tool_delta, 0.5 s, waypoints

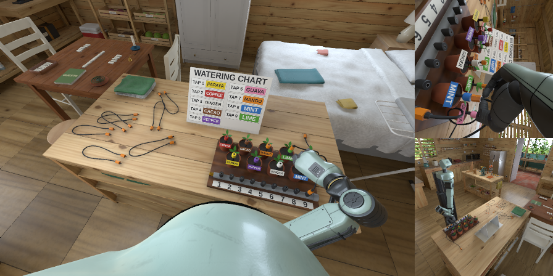R 396 573 319, 53 63 56, -70 -4 71, 0, tips 22 42 129, 25 70 131, 8 53 89, -13 48 80. Base. Camera 1548, 0 79 61, 100 0 0

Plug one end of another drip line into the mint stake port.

R500500496500499500499t501504498i501493498m500499499r500500498 B500500500
